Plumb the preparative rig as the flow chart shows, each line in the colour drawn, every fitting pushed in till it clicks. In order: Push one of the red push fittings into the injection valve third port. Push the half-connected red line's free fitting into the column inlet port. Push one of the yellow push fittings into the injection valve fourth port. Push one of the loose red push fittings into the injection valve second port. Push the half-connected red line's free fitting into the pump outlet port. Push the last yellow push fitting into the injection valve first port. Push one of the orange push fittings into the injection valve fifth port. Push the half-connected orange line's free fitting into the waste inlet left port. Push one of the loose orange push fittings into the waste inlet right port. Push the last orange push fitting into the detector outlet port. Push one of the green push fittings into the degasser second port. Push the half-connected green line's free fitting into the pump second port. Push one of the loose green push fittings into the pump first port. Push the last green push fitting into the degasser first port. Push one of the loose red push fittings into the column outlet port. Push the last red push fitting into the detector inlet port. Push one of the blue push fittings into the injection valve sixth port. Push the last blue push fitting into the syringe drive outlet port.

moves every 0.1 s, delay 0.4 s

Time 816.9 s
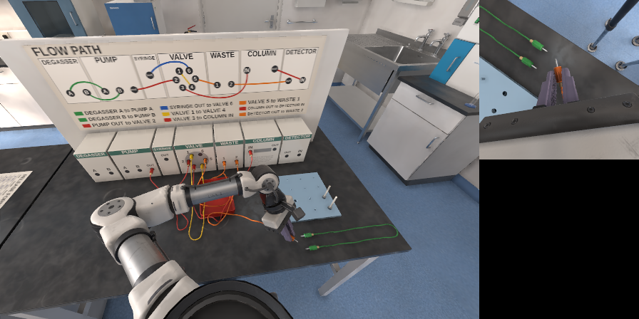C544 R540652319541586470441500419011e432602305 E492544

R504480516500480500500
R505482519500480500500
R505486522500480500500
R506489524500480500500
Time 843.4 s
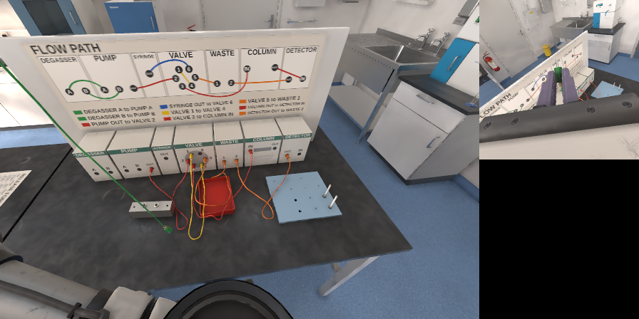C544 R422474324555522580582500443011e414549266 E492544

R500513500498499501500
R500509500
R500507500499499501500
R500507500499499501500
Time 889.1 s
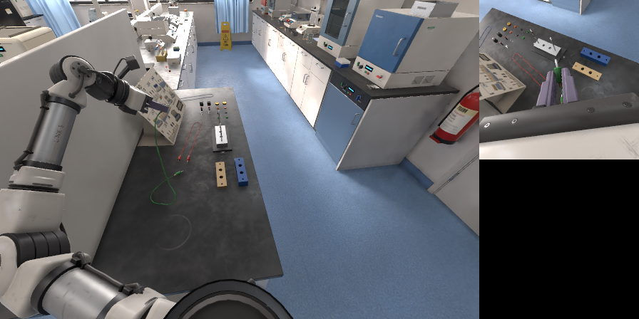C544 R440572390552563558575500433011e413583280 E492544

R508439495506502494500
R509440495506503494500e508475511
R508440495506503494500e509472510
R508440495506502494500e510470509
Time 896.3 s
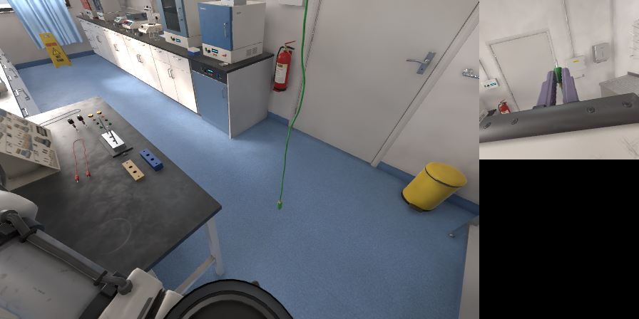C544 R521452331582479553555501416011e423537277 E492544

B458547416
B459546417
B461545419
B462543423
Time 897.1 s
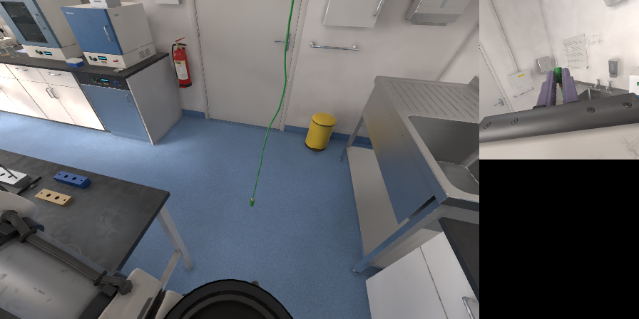C544 R521452331582479553555501416011e423537277 E492544

B473530446
B475527451
B478523457
B481519464
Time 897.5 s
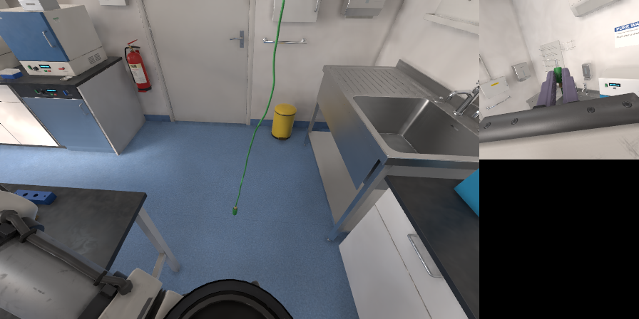C544 R521452331582479553555501416011e423537277 E492544

B484516470
B488513476
B491509483
B495505491
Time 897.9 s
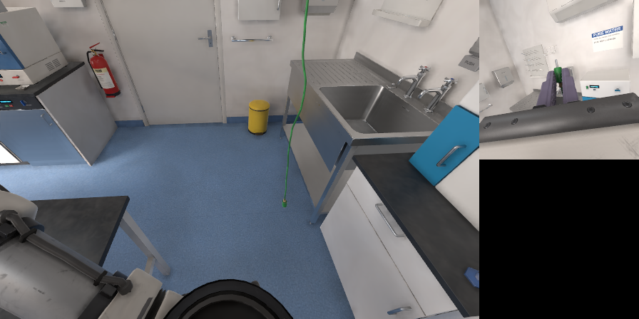C544 R521452331582479553555501416011e423537277 E492544

B497501497
B495500500
B488500500
B479500500
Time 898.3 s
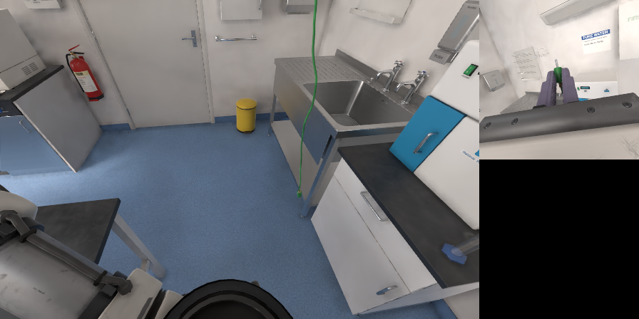C544 R521452331582479553555501416011e423537277 E492544

B471500500
B464499500
B457499500
B451499500
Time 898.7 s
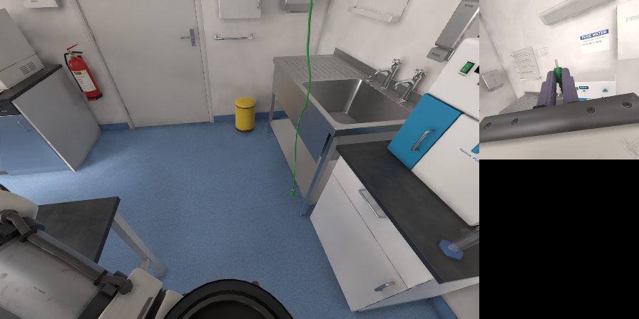C544 R521452331582479553555500416011e423537276 E492544

B445500500
B440500500
B435500501
B432499501
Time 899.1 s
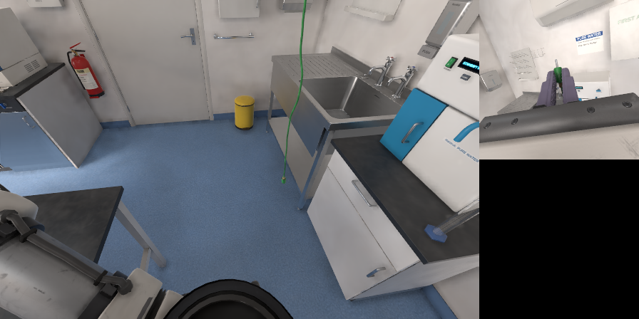C544 R521452331582479553555500416011e423537276 E492544

B428499500
B426499500
B424499500
B424499501
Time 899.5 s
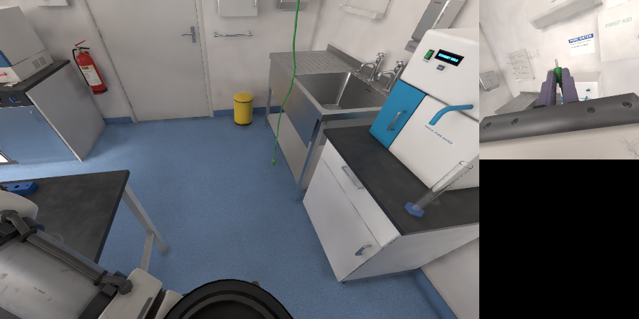C544 R521452331582479553555500416011e423537277 E492544

B423499501
B424499501
B426499500
B429499500
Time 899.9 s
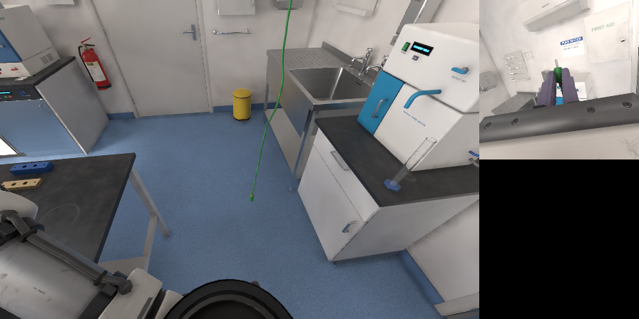C544 R521452331582479553555501416011e423537277 E492544

B432499500
B436499500
B440499500
B446500501
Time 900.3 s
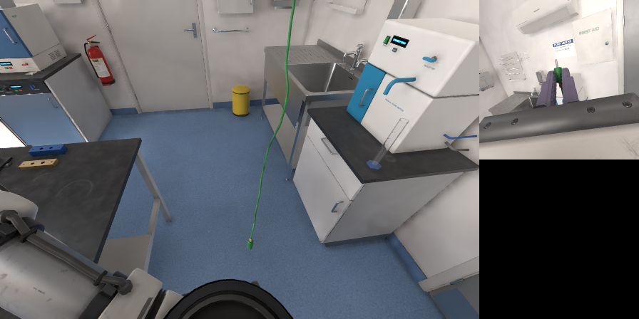C544 R521452331582479553555501416011e423537277 E492544

B452500501
B458500500
B465499500
B472499500
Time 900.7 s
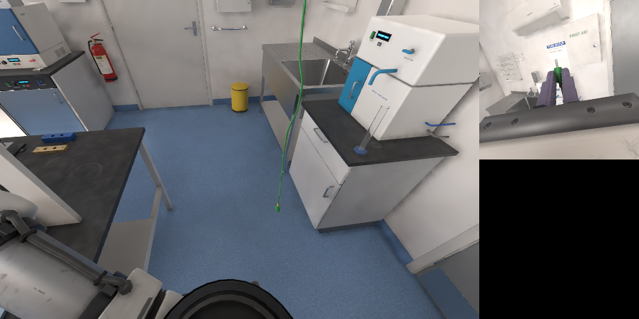C544 R521452331582479553555501416011e423537277 E492544

B480499500
B487500500
hold
B498503504
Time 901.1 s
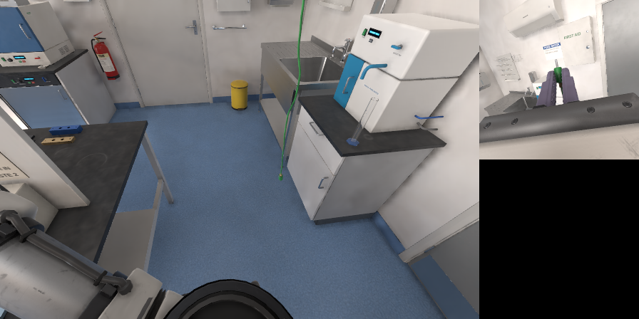C544 R521452331582479553555501416011e423537277 E492544

B498507510
B495513517
B492518523
B489522530
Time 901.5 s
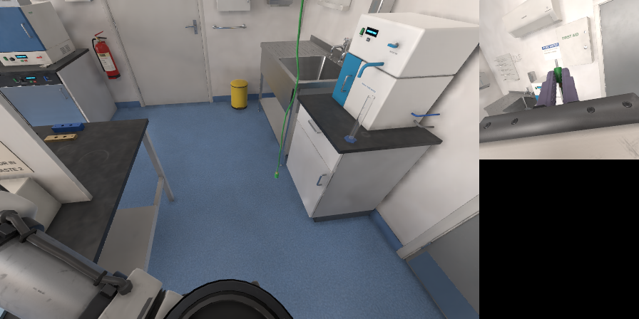C544 R521452331582479553555501416011e423537277 E492544

B487526536
B486530542
B485534547
B483537551
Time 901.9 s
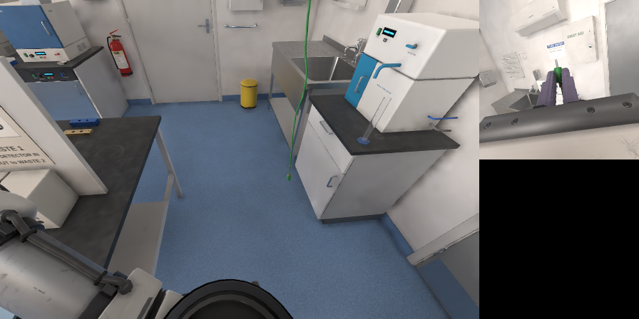C544 R521452331582479553555501416011e423537277 E492544

B481540554
B480542557
B479543560
B479544562
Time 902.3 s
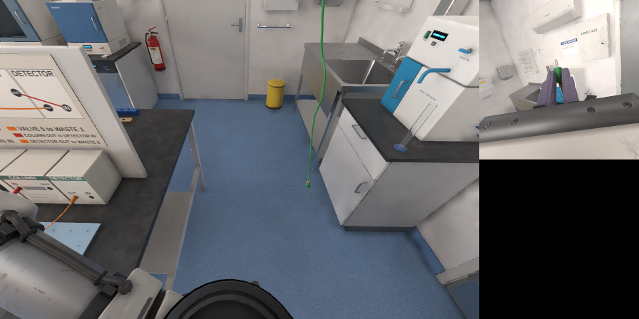C544 R521452331582479553555500416011e423537276 E492544

B478544563
B478545563
B479544562
B480543560
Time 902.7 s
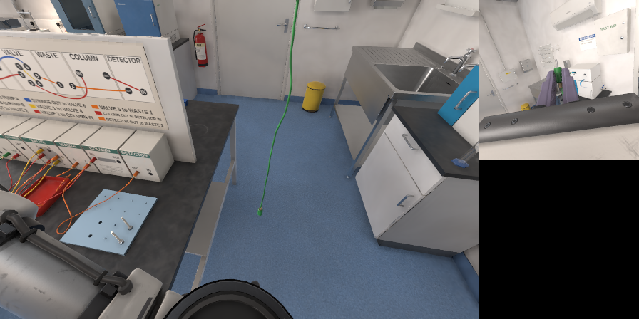C544 R521452331582479553555500416011e423537277 E492544

B480541557
B481539554
B483537551
B485534547
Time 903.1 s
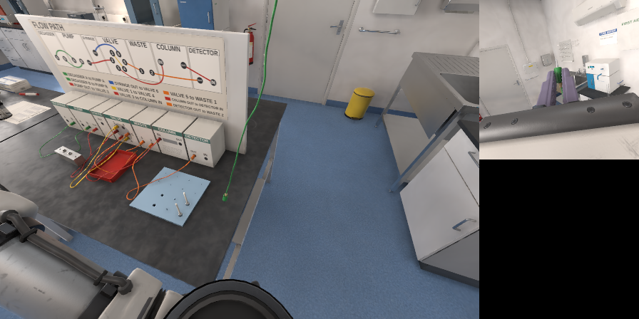C544 R521452331582479553555500416011e423537277 E492544

B487530541
B488525535
B490521530
B492517524
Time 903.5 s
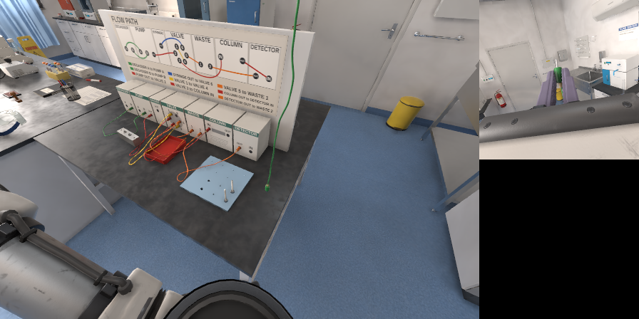C544 R521452331582479553555501416011e423537277 E492544

B495512517
B497507509
B500503503
B502502500
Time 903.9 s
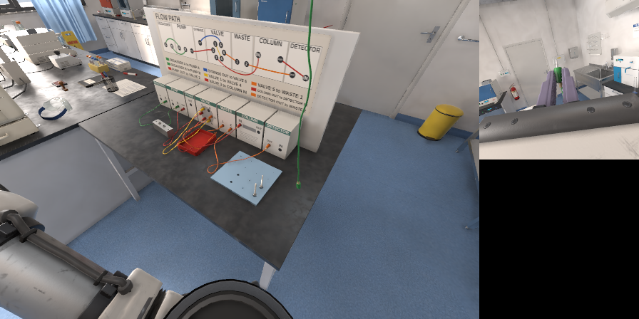C544 R521452331582479553555501416011e423537277 E492544

B503504499
B505508498
B507511497
B509513496
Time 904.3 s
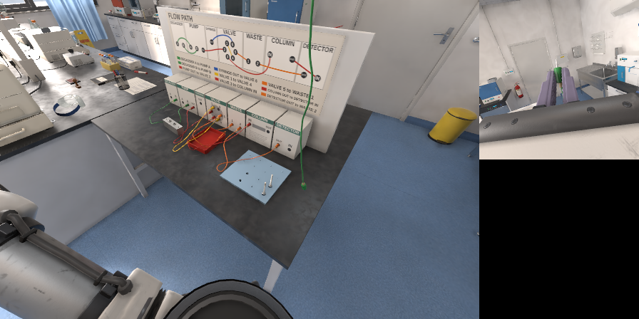C544 R521452331582479553555501416011e423537277 E492544

B511515496
B513518495
B515521494
B516524493
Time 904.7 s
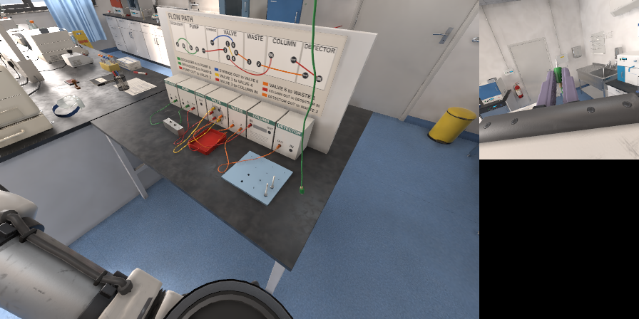C544 R521452331582479553555501416011e423537277 E492544

B518526493
B520528492
B522530491
B523532491
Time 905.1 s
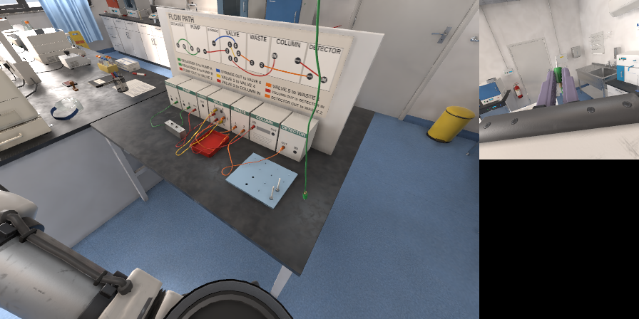C544 R521452331582479553555501416011e423537277 E492544

B524534491
B526536490
B527538489
B529539488
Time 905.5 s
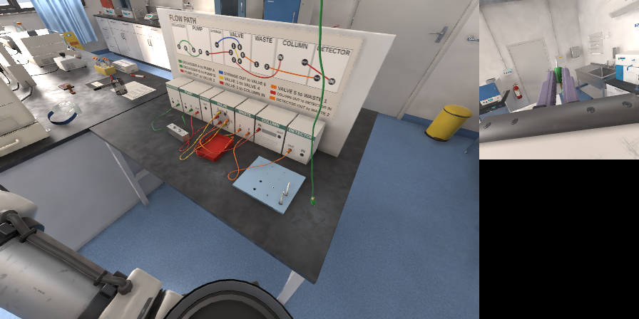C544 R521452331582479553555501416011e423537277 E492544

B530541488
B531542488
B531544488
B532545487
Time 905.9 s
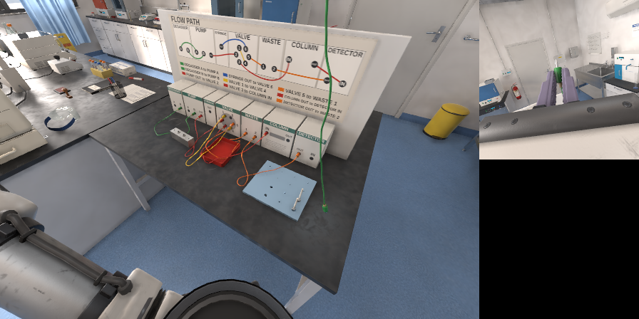C544 R521452331582479553555501416011e423537277 E492544

B533546487
B534546486
B534547486
B534548486
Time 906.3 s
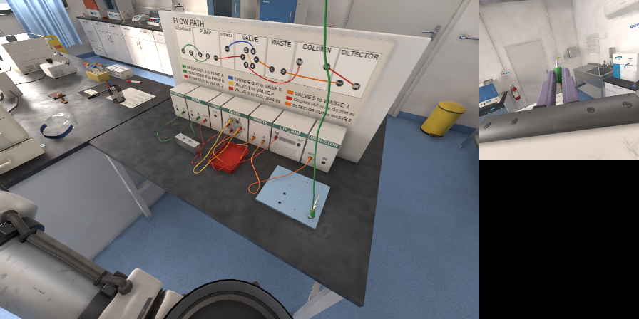C544 R521452331582479553555501416011e425537275 E492544

B535549487
B535549487
B535548486
B535548486
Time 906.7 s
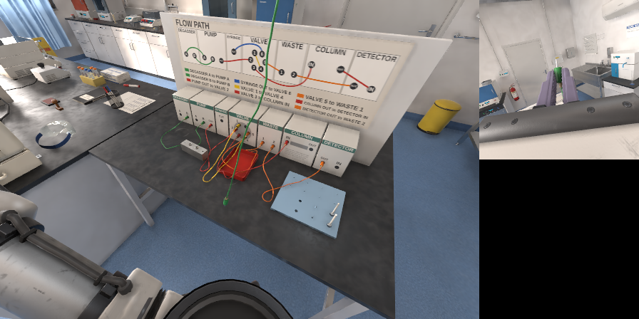C544 R521452331582479553555501416011e423537277 E492544

B535548486
B535548486
B534547486
B533546487
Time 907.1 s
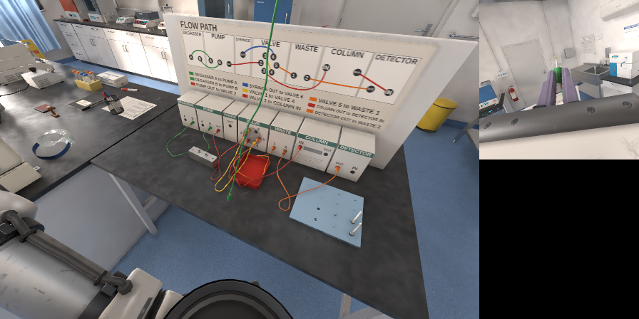C544 R521452331582479553555501416011e423537277 E492544

B533545487
B532545487
B531544488
B530542488
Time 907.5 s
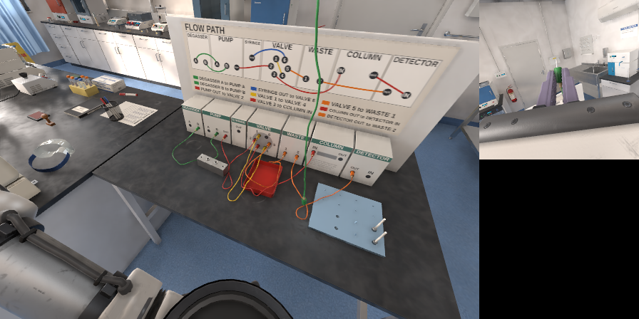C544 R521452331582479553555500416011e423537277 E492544

B530540488
B528539489
B527537490
B525535490
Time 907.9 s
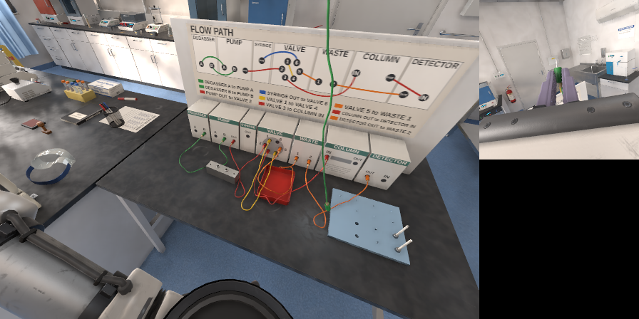C544 R521452331582479553555500416011e423537277 E492544

B524533490
B522532491
B521530492
B519527492
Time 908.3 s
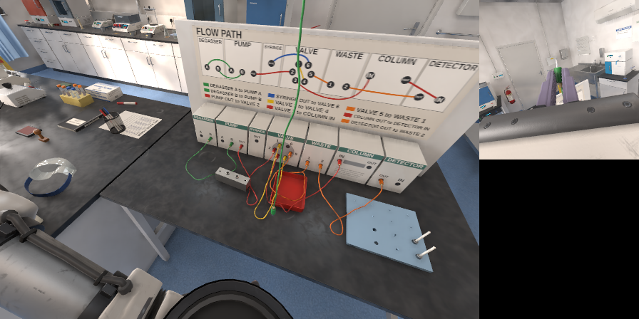C544 R521452331582479553555501416011e424537277 E492544

B518524493
B516522494
B514520494
B512517495
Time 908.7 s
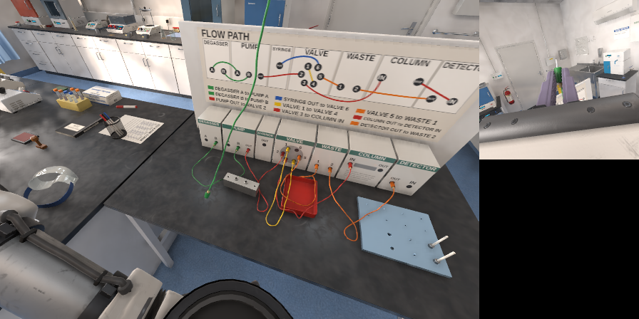C544 R521452331582479553555500416011e424537277 E492544

B510515496
B509512497
B507509497
B505506498
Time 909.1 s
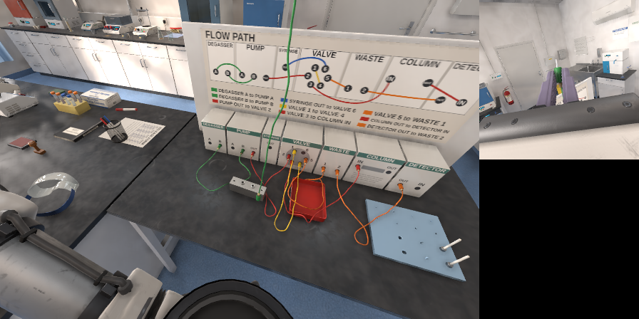C544 R521452331582479553555500416011e424537277 E492544

B502504499
hold
hold
hold
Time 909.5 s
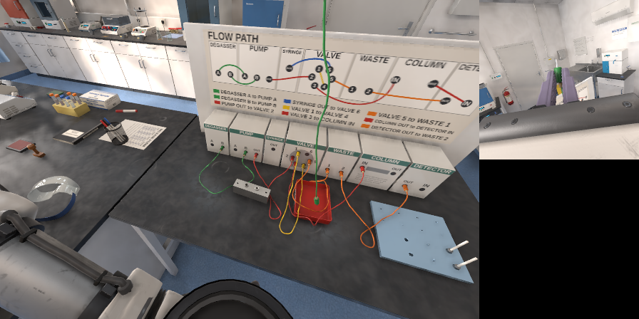C544 R521452331582479553555500416011e423537276 E492544

hold
hold
hold
hold
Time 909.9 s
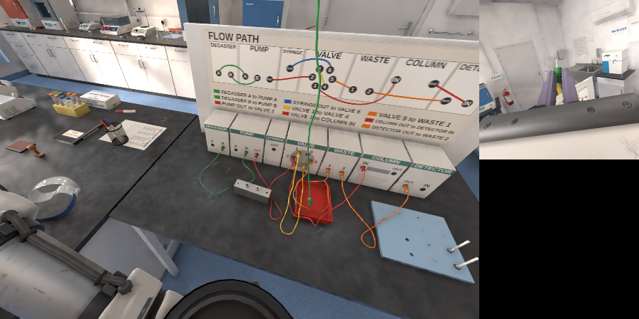C544 R521452331582479553555501416011e423537277 E492544

hold
R495501503
R489502506
R485503508
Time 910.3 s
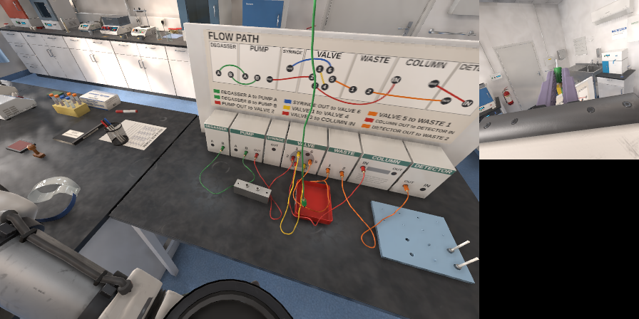C544 R521452331582479553555501416011e423537277 E492544

R485503509
R482503510
R480504512
R477505513e496513505
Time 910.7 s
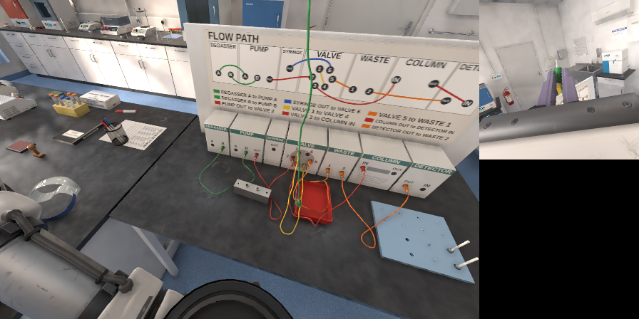C544 R517453333582479553555501416011e423539278 E492544

R475506514
R469506517
R463508521
R456509525e498520511
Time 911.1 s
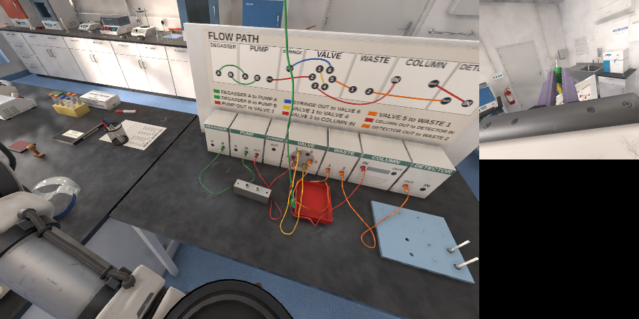C544 R509455337582479553554501416011e421544281 E492544

R451510527e499519511
R449510528e500516510
R449511528e501512510
R449510528499499502500e503505508
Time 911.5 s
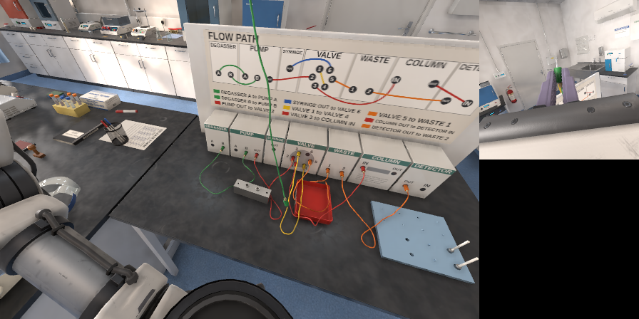C544 R494458345582479553554501416011e420552286 E492544

R449510528498498503500e504497506
R449509529496496505500e506488502
R450510529495495506500e507480501
R459508523496496506500e508479500
